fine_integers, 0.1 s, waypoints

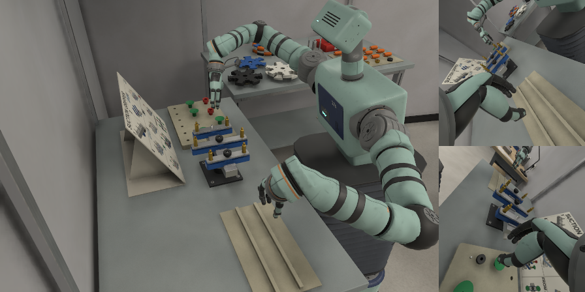R 476 -201 139, 0 0 -100, 37 93 0, 36, tips 13 15 105, 17 63 105, 3 64 105. L 442 356 140, 1 0 -100, -13 99 0, 36, tips 13 -15 104, 18 -64 105, 3 -63 105. Base. Camera 656 911 750, -13 -80 -58, -98 18 -3
47615,-20141,13938,5844,30847,28,3571,1308,1514,10455,1742,6329,10538,305,6361,10535,44168,35593,13957,-2033,31297,-16,3572,1275,-1505,10428,1792,-6353,10510,311,-6320,10495,0,0,0

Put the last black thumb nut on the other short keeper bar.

47473,-20666,10639,6170,30800,-4,3503,1361,1582,10430,1802,6252,10527,307,6355,10553,44149,35565,13974,-2034,31298,-1,3496,1286,-1482,10429,1790,-6357,10507,313,-6325,10492,32,-69,6
